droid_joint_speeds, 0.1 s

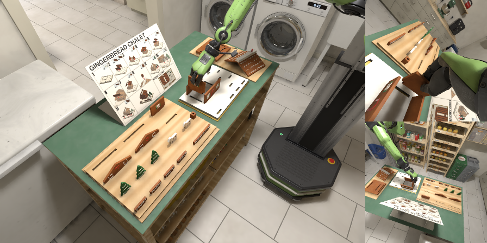R joints -54 118 81 -3 106, 522 -570 133, 7 -27 -96, 100 5 5, 2, tips 15 37 124, 24 53 126, 5 54 125, -10 43 55. Torso joints 759. Base. Camera 1173 -122 836, -48 -40 -78, -63 78 -1

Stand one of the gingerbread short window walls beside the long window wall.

[0.00, -0.01, 0.00, 0.00, 0.00, 1.00, 0.000, 0.000, 0.000, 0.000, 0.000, 0.000, 0.000, 0.000, 0.000, 0.000, 0.000, 0.000, -0.022, 0.000, 0.000, 0.00]
